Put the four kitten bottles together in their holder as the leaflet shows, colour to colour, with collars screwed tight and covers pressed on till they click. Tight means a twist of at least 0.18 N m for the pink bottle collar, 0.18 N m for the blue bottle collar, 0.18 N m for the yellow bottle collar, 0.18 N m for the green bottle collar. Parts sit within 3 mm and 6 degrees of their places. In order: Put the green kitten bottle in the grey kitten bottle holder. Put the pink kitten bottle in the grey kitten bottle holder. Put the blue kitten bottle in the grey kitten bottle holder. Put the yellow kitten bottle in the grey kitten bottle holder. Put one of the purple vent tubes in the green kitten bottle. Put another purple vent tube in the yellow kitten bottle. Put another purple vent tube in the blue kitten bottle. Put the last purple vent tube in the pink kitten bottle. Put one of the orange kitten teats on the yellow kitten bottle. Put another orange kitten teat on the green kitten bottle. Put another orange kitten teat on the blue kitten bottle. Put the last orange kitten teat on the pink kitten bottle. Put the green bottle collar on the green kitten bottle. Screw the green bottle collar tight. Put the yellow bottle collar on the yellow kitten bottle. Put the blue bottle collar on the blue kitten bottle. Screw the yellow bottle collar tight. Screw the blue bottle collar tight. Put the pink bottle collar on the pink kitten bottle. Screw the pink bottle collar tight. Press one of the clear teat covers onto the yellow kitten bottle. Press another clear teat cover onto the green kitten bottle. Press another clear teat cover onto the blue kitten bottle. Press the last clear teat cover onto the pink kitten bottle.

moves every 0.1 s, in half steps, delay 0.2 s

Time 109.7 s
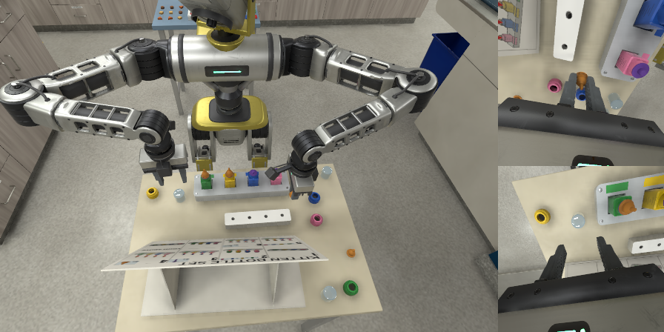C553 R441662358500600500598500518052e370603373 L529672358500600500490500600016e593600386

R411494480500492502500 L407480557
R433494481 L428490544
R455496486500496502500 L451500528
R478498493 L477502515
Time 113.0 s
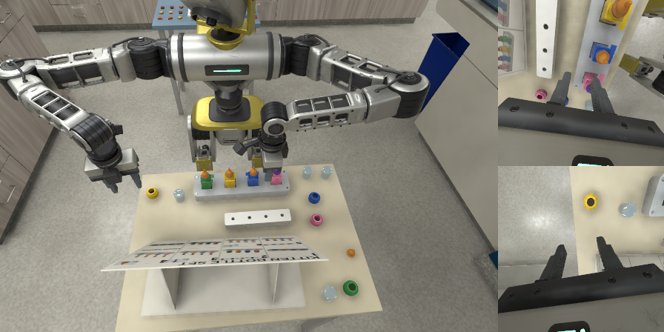C553 R414660351500600500596500527052e357605394 L513662365500600500490500600034e584595377

L597534427
L594536425
L594538425
L594538425
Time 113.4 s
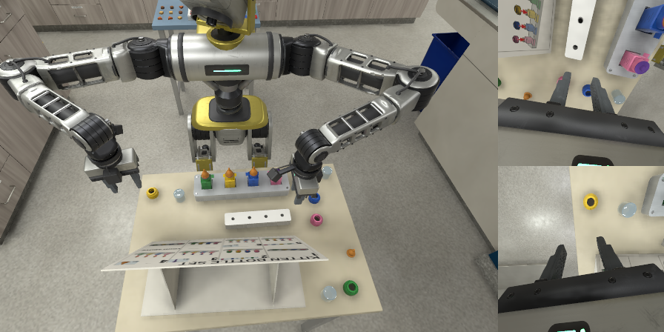C553 R414660351500600500596500527052e357605394 L534668349500600500490500600034e594599387

L597538427
L595536429
L591534429
L577528436
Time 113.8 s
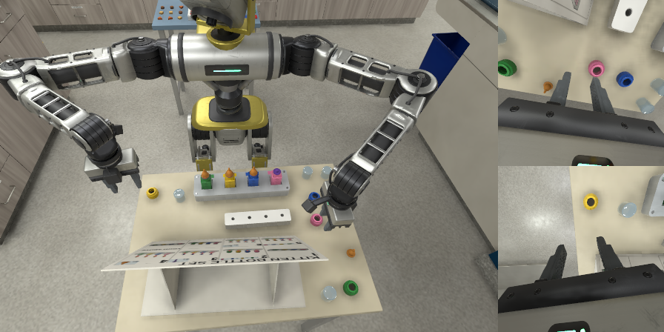C553 R414660351500600500596500527052e357605394 L555676334500600501490499600034e597604390

L558518451
L534508468
hold
hold
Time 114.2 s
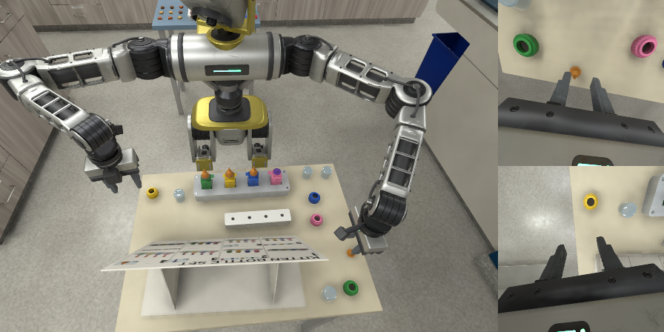C553 R414660351500600500596500527052e357605394 L572682321500600501490499600034e594608386

hold
hold
hold
L498524500e496502494
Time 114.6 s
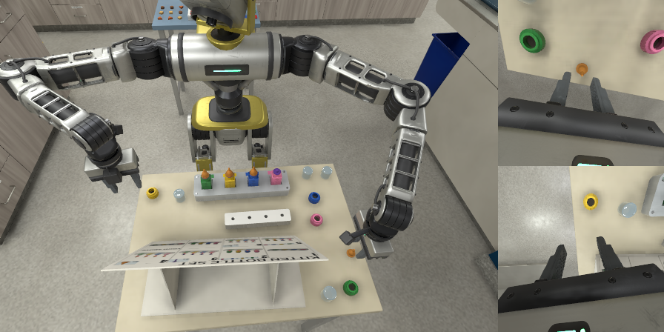C553 R414660351500600500596500527052e357605394 L573682319500600500490500600034e594608386

L498546502
L498550502
L500540500
L500522500
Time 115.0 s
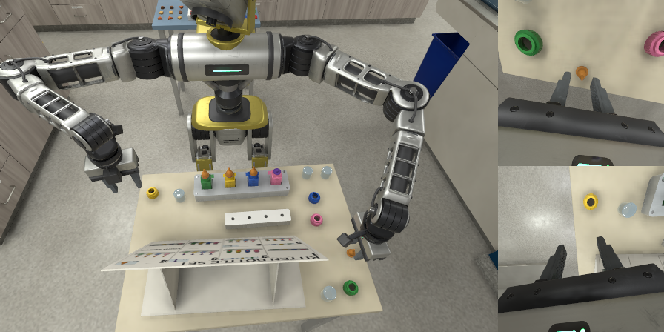C553 R414660351500600500596500527052e357605394 L573687319500600500490500600034e593609385

hold
hold
L500500500500500500475
hold
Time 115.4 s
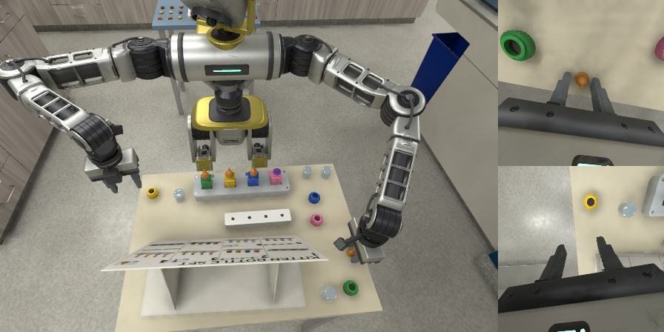C553 R414660351500600500596500527052e357605394 L573692319500600500490500600034e592612384

hold
L500500500
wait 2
L492486508
L479470521
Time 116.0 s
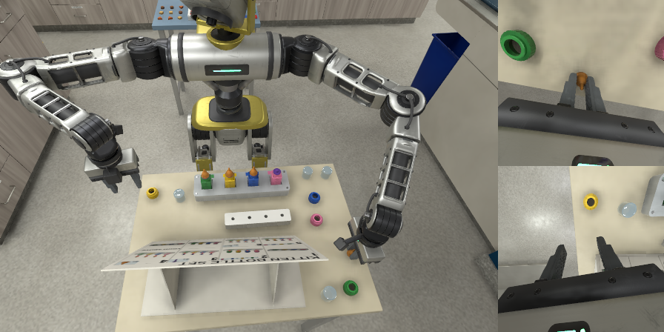C553 R414660351500600500596500527052e357605394 L573692319500600500490500600016e592612384

L456460540
L437460559500500500500
L423460570
L418460574
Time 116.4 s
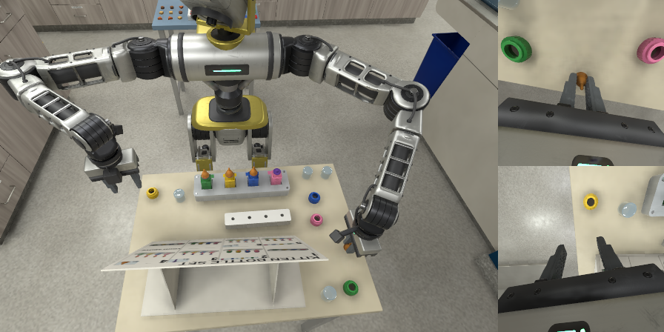C553 R414660351500600500596500527052e357605394 L568687324500600500490500600016e595609387

L416464576
L418466580e502480506
L418466580
L418466582
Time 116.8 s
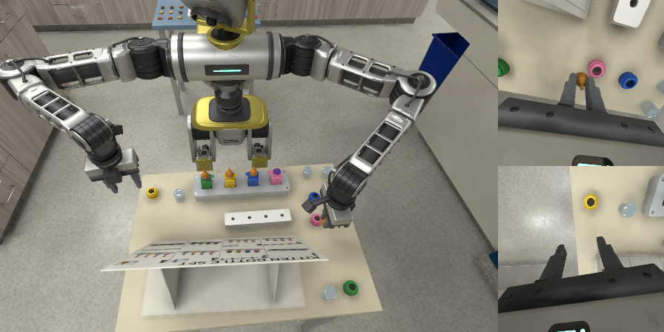C553 R414660351500600500596500527052e357605394 L551679339500600499490501600016e598605391

L420468582
L422472584
L428474584
L438478581
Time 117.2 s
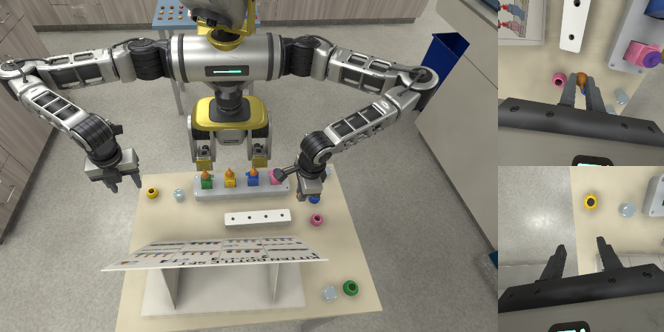C553 R414660351500600500596500527052e357606394 L534672357500600499490501600016e597601390

L455484568e475484473
L474492549
L489498525
hold
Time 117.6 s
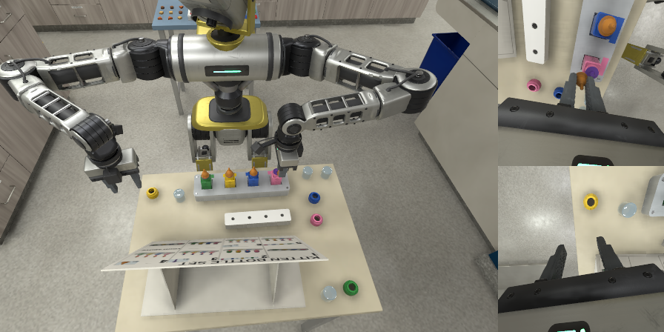C553 R414660351500600500596500527052e357605394 L521667373500600499490501600016e591599384

hold
L500500500
L500502500
L500510500
L500520500
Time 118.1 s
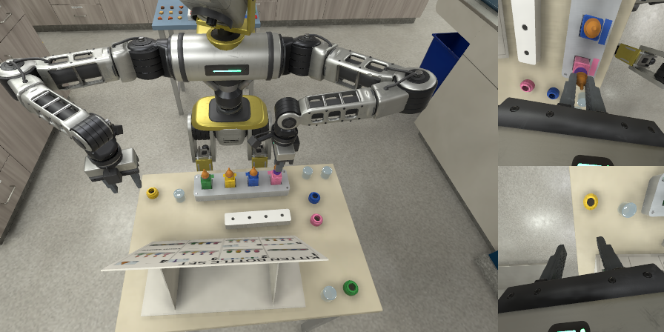C553 R414660351500600500596500527052e357605394 L520667377500600500490500600016e591598383

L500522500
L500518498
L500510500
hold
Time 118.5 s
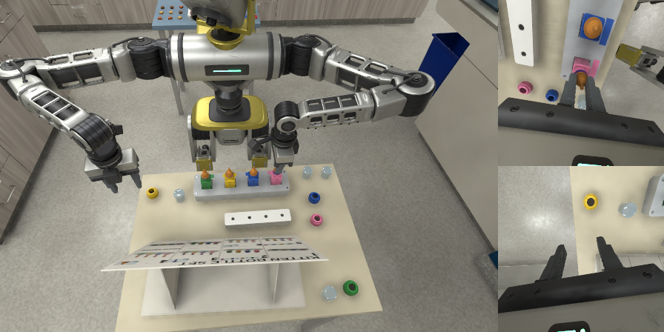C553 R414660351500600500596500527052e357605394 L520670377500600500490500600016e590600382

hold
L500500500
hold
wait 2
L500500500500500500518
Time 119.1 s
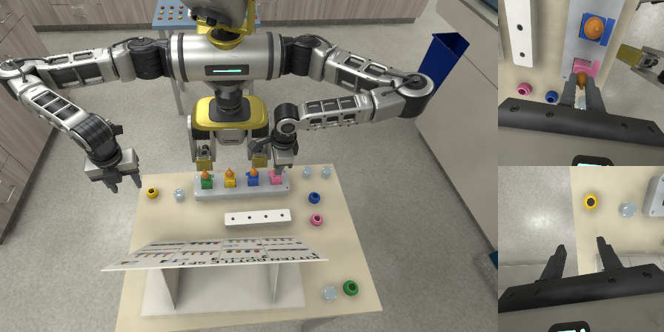C553 R414660351500600500596500527052e357605394 L520671376500600500490500600016e590601382

hold
hold
hold
L500496500
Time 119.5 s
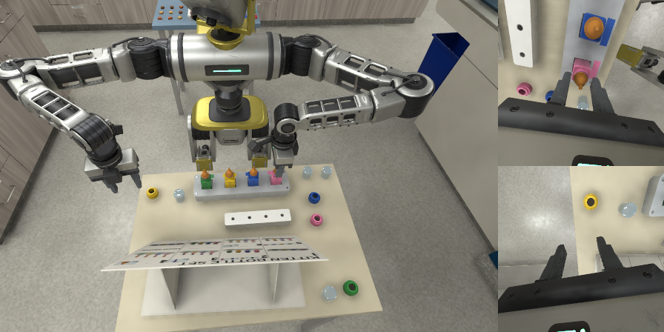C553 R414660351500600500596500527052e357605394 L520671376500600500490500600034e590601382

L500482500
L504464492500498500500
L515446473500492500500
L530442450500486502500
L544460424498478504500
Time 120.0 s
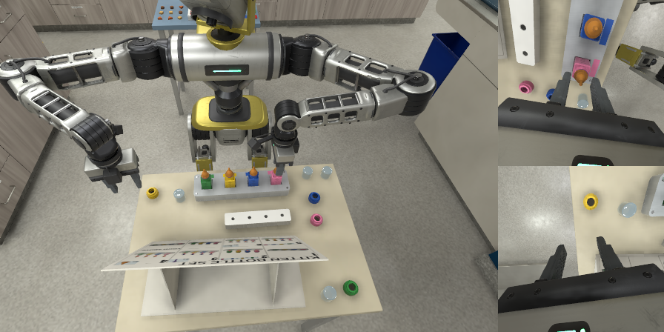C553 R414660351500600500596500527052e357605394 L520667376500600500490500599034e591599383

L553484405498474504505
L559504397500470504500e511504515
L561514397498468502508
L561522397496468502500
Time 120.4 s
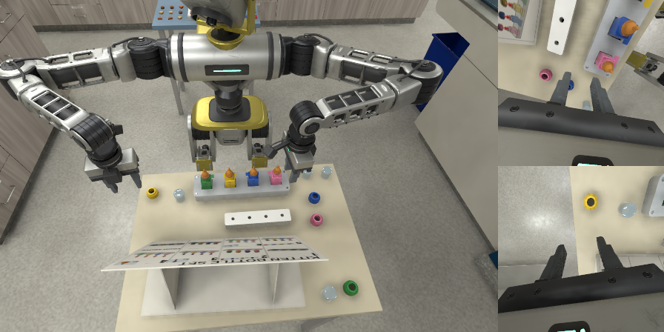C553 R414660351500600500596500527052e357605394 L529659361498600499475500597035e596597390

L559530399496466504505
L559536399496464504500
L559538399496464504504
L557540401496466502500
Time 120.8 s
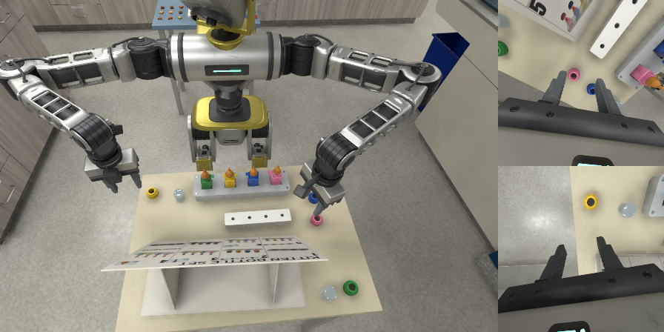C553 R414660351500600500596500527052e357605394 L541663339495600498453500588048e596599390

L557544401496466502500
L557546401496468502500
L555548403496472502500
L549548407494476500500
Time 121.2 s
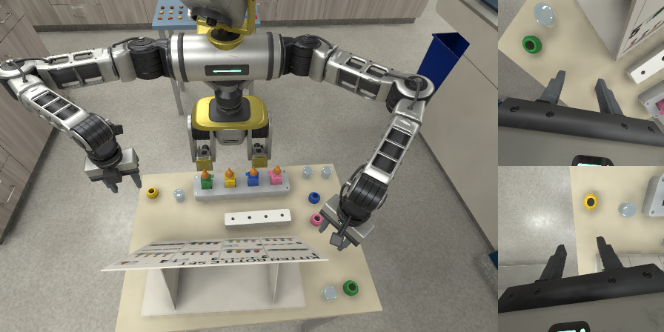C553 R414660351500600500596500527052e357605394 L554671318493600494432499573052e592604384

L544548420496480500500
L531540442496486500500
L518530465
L507514484498498498500
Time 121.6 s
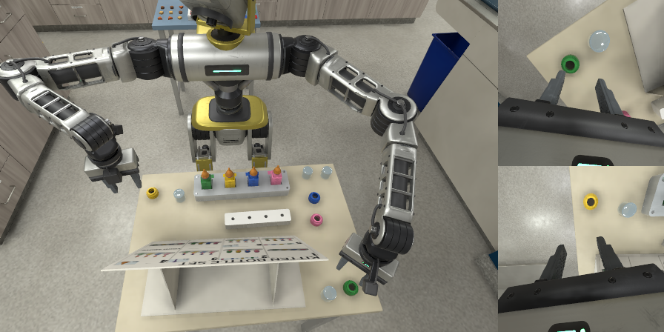C553 R414660351500600500596500527052e357605394 L565681299493599491420499559052e581611374

L500504494
hold
hold
hold
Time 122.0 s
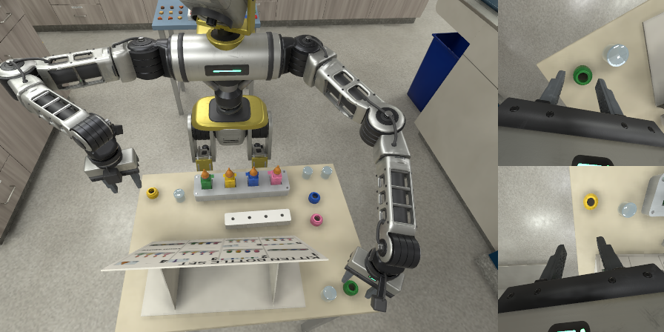C553 R414660351500600500596500527052e357605394 L568684295493599490418500557052e576614370

L498520504
L496538506
L496542506
L498532500
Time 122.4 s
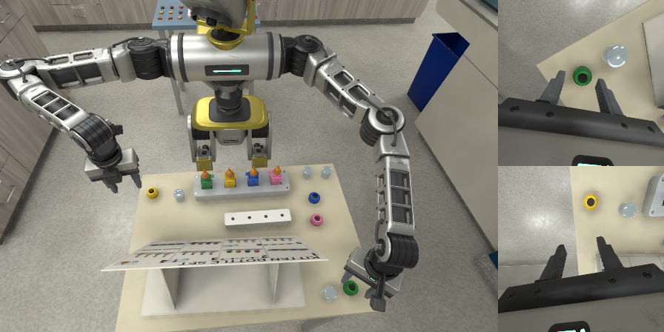C553 R414660351500600500596500527052e357605394 L567686295494599490418501557052e577615371

L500518500
hold
hold
L500500500500498500474
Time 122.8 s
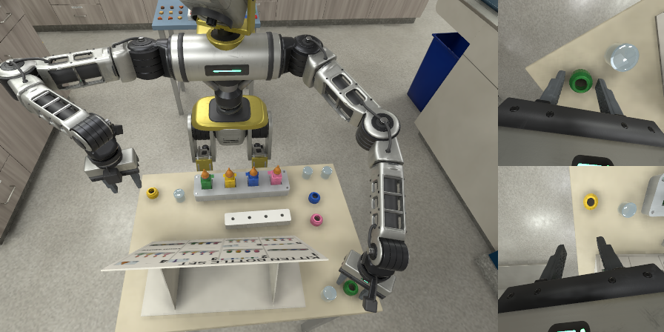C553 R414660351500600500596500527052e357605394 L567693295494599490418500557052e575619370

hold
hold
hold
hold
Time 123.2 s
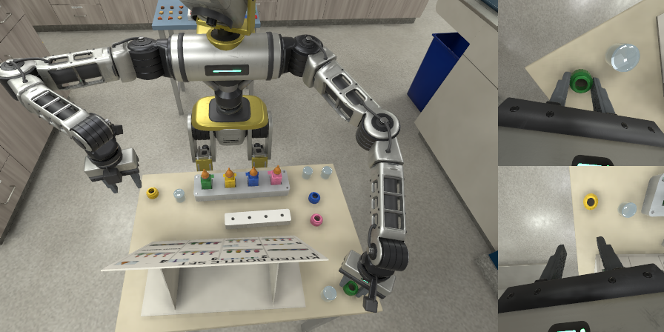C553 R414660351500600500596500527052e357605394 L567693295494599490417500556035e575619370

hold
L507484512
L507468528e541468524
L494452550
L474446571500502502500
L450446583
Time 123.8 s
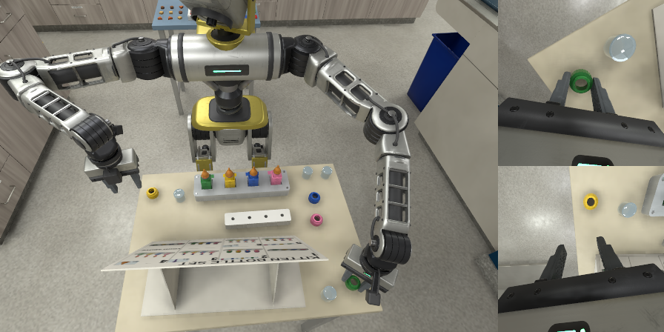C553 R414660351500600500596500527052e357605394 L568688299494599490417501556035e580615373

L430452584
L416458578
L410464577
L405468573
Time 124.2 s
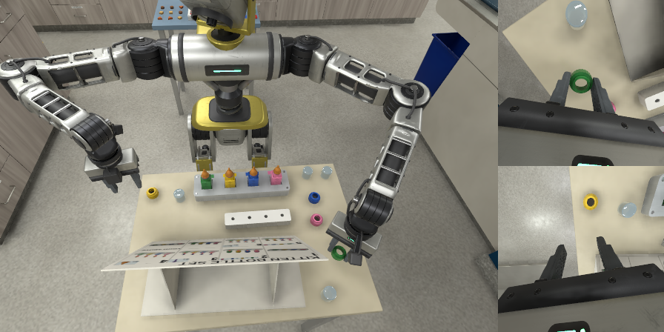C553 R414660351500600500596500527052e357605394 L556677316493599489418501557035e592607384

L401472569
L397474565e479480477
L395474563e468476468
L395476563
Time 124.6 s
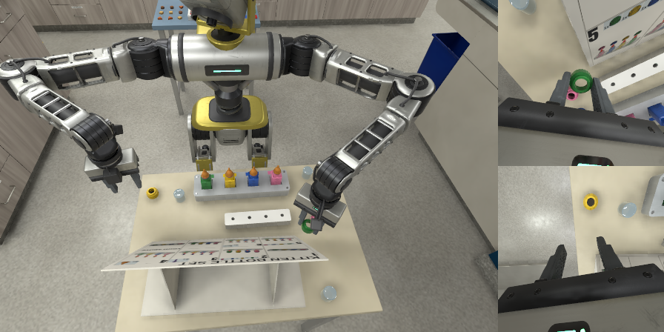C553 R414660351500600500596500527052e357605394 L536671332493599489418501557035e593603385

R500500500 L395478563
L395478561
L395480559
L393484559e417480448
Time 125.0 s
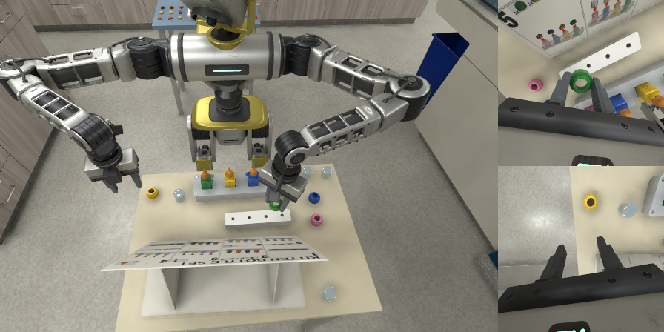C553 R414660351500600500596500527052e357605394 L514666345493599489418501557035e585599377

L393486557
L393486557
L393486555
L395488553
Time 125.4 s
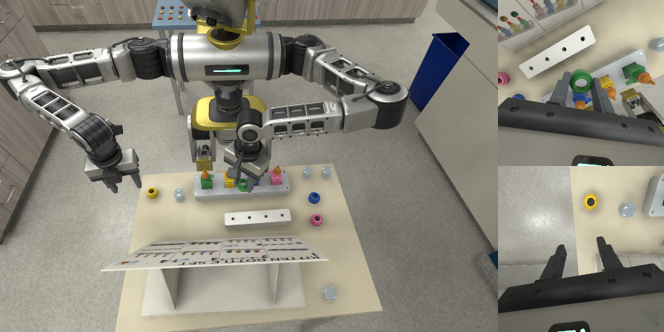C553 R414660351500600500596500527052e357605394 L491662358493599490418501557035e568595367

L398492551
L420500540
L447506525
L475504511
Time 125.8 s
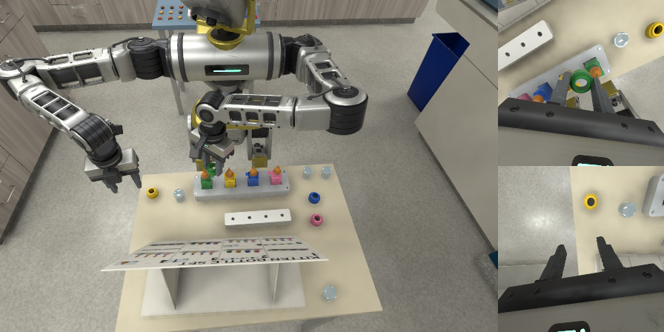C553 R414660351500600500596500527052e357605394 L469660369494599490418501557035e545593360

L492502504
hold
L500500500
L500502500
L500516498
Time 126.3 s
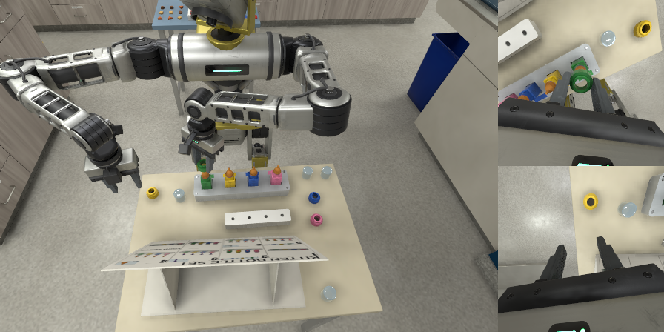C553 R414660351500600500596500527052e357605394 L464661371493599490418500557035e537594359

L500534498
L500542498
L500540500e492514498
L500534500
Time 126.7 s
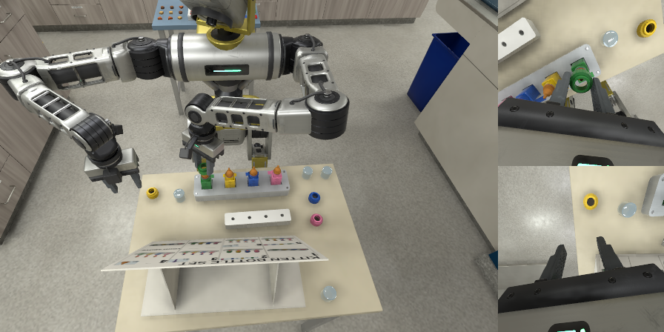C553 R414660351500600500596500527052e357605394 L464666371493599490418500557035e536596359

L500524500
L500514500
hold
hold
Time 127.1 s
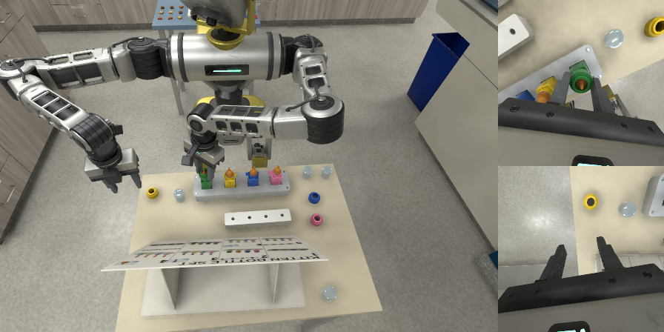C553 R414660351500600500596500527052e357605394 L464672371493599490418500557035e535599358

L500500500
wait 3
L500500500500500500514
L500500500500500500511
hold
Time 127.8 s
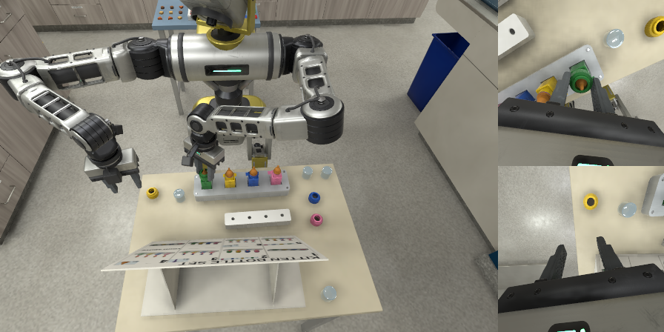C553 R414660351500600500596500527052e357605394 L464672371493599490418500557040e535599358

hold
L500500500502496500500
L500502500506482498500
L500502500510466496500
L500502500512448493500
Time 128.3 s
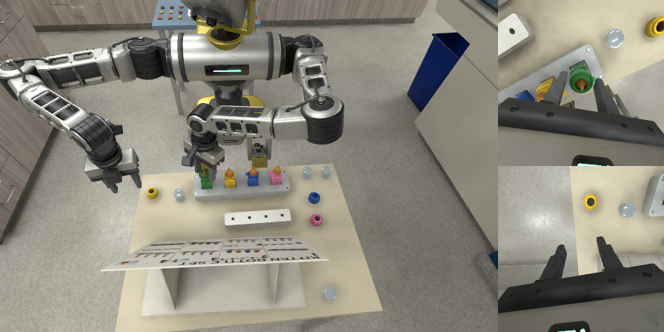C553 R414660351500600500596500527052e357605394 L464672371493599490417500556046e535599358

L500500500514436495500
L500500500510432498500
L502500500506436500500
L500500500502452500500
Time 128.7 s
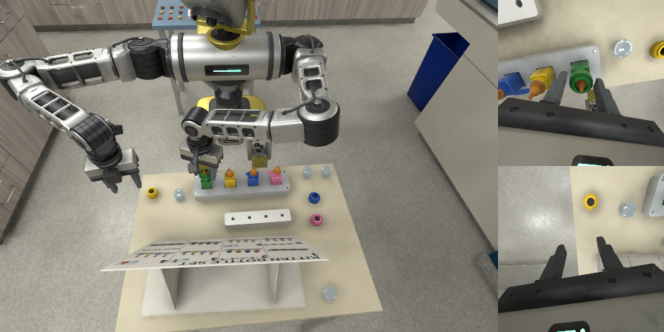C553 R414660351500600500596500527052e357605394 L464673371499600497403500524046e533601358

L500498500502468500480
L500500500500484500500
L500500500
hold
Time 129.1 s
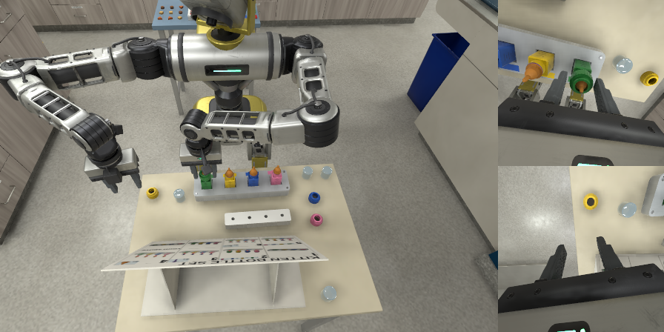C553 R414660351500600500596500527052e357605394 L464672371500600500401500488035e533601358

L500500500500510500500
L500500500500542500500
L500500500500572500500
L500500500500594500500
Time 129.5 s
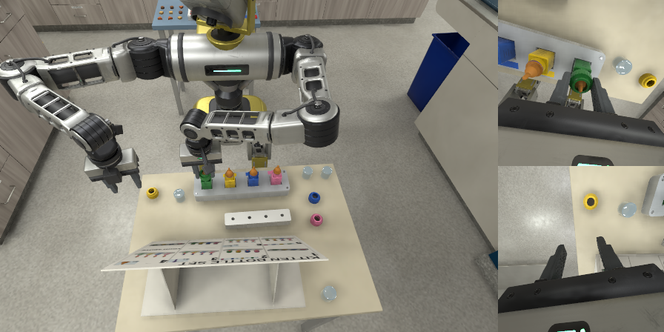C553 R414660351500600500596500527052e357605394 L464672371500600500401500488035e533601358

L500502500500604500500
L500502500500608500500
L500502500500608500500
L500502500500608500500
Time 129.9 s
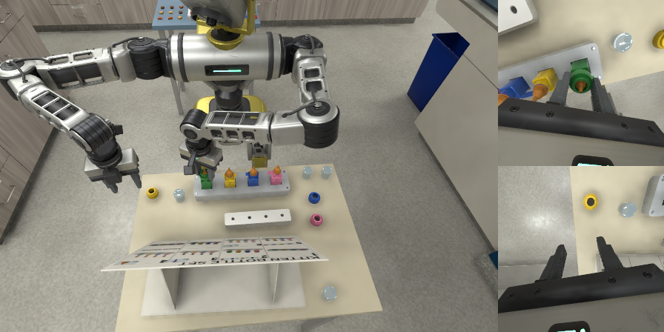C553 R414660351500600500596500527052e357605394 L464672371500600500413500549035e533602358

L500502500500610500500
L500502500500610500500
L500502498500608500500
L500502498500608500500
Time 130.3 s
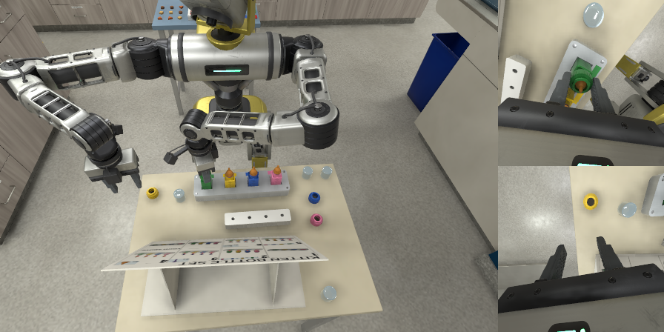C553 R414660351500600500596500527052e357605394 L464673371500600500474500597035e533603358

L500502500500608500500
L500502500500610500500
L500502500500610500500
L500502500500608500500e500498500
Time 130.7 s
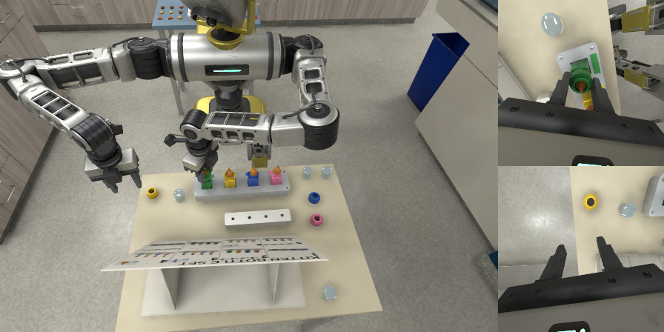C553 R414660351500600500596500527052e357605394 L464673371500600500551500586035e534603358

L500502500500608500500
L500504500500610500500
L500504500500610500500
L500504500500608500500
